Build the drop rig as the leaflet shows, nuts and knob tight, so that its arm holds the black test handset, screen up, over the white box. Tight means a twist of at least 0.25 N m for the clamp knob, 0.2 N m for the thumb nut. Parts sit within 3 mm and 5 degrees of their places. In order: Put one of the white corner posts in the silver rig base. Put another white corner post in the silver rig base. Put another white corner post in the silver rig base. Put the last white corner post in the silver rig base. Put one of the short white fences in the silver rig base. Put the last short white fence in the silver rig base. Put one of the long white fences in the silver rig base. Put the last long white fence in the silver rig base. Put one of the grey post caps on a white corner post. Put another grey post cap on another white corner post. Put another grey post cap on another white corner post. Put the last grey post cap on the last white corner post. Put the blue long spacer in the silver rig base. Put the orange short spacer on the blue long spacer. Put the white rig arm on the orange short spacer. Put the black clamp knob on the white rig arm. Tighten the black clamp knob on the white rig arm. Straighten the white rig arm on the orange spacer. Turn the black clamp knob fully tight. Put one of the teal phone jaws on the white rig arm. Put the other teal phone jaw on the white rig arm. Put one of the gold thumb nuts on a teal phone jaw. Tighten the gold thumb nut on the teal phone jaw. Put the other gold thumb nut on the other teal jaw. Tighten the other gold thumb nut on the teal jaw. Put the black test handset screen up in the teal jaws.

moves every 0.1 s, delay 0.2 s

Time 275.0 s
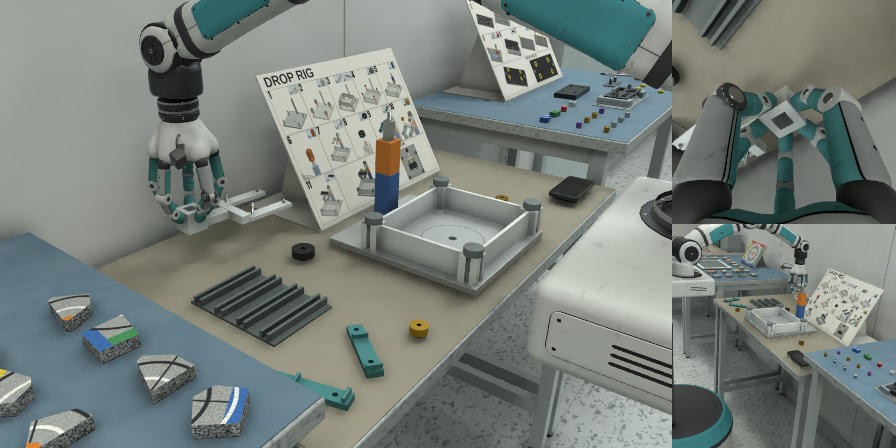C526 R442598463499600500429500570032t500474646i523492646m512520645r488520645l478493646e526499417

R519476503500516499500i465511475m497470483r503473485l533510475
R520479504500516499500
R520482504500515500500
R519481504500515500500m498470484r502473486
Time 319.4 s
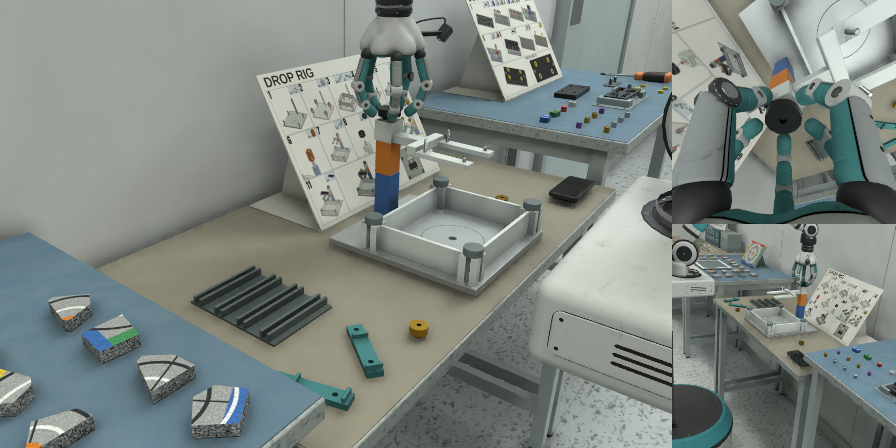C526 R522566498500600500456500410049t500468647i531490646m519526646r481526647l469490646e571464418

R501499500500459500500
R501500499500471500500
R501499499500485500500
hold
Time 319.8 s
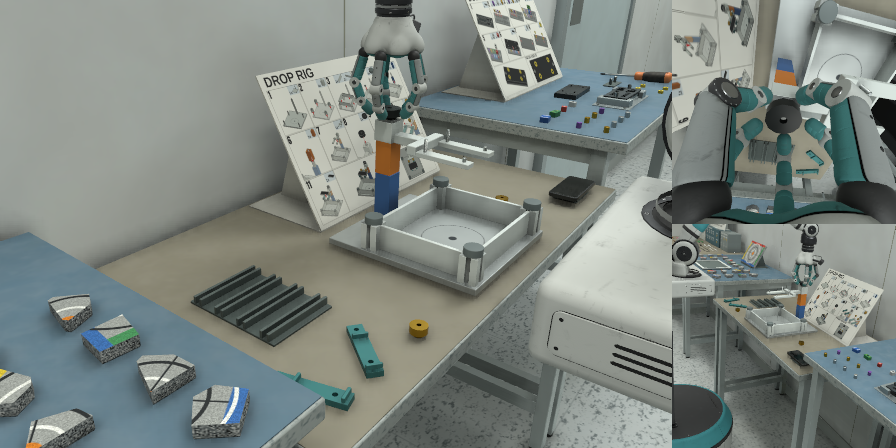C526 R522566498500600500521500402049t500468647i531490646m519526646r481526647l469490646e571464418

hold
Rt500501500
Rt500504500i497501500m498497500r502497500l503501500
Rt500505500i496501500m497496500r503496500l505501500
Rt500505500i496501500r503496500
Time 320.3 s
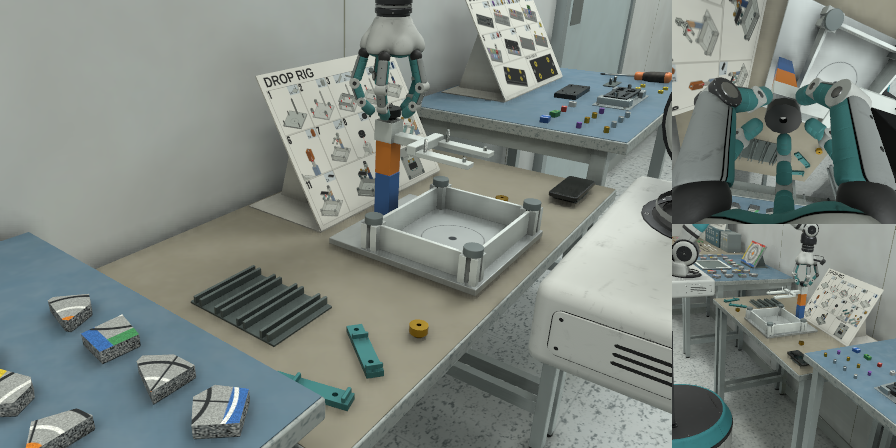C526 R522566498500600500529500404049t500468647i531490646m519526646r481526647l469490646e571464418

Rt500505500i496501500m497496500r503496500l505502500
Rt500505500i496501500m497496500r503496500l505502500
Rt500501500i496501500m497496500r503496500l505502500
Ri496501500m497496500r503495500l502501500
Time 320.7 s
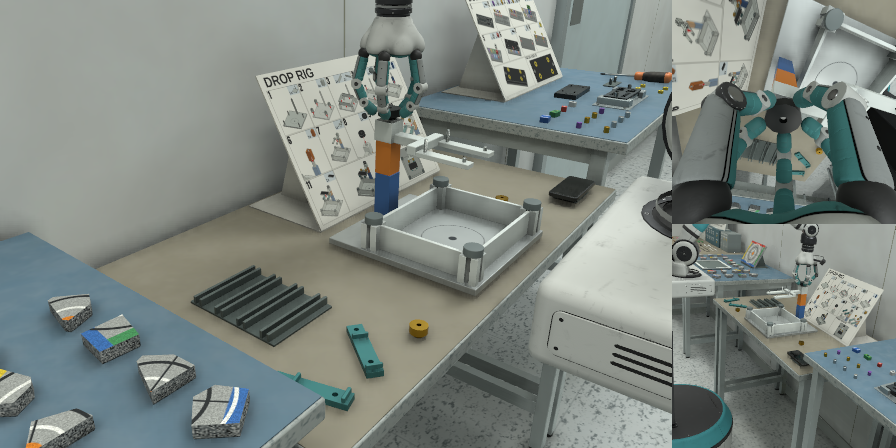C526 R522566498500600500529500404039t500473647i527491646m516523647r484522647l473491647e571464418

R501500499t500503499i499500499m499499499r501498499l502501499
Rt500508497i493502497m496495497r505494496l508502496
Rt500512495i488504494m493490494r508490493l514504493
Rt500513494i485505493m491488493r510487492l516505492
hold
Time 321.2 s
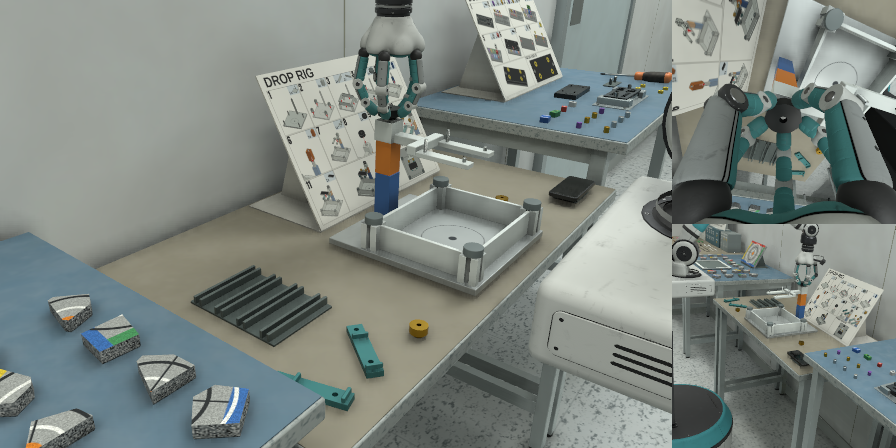C526 R522566498500600500528500404034t500474647i525492647m514520647r485520647l476492647e571464418

hold
Rl515504493
hold
R501500499
R501500499500507500500
R501500499500518500500
R501500499500531500500
R501500499500543500500
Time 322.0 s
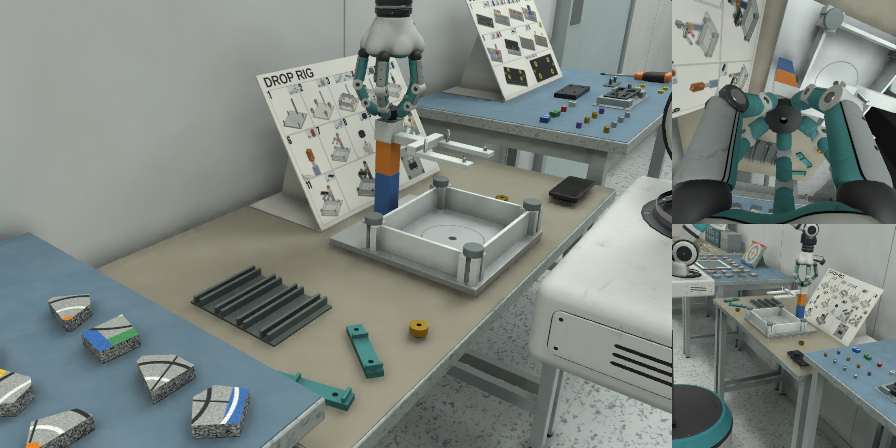C526 R522566498500600500525500403032t500475647i524492646m514519646r486519646l477493646e571464418

R501500499500550500500
R501500499500552500500
R501500499500552500500
R501499500500552500500m491489493l515502493
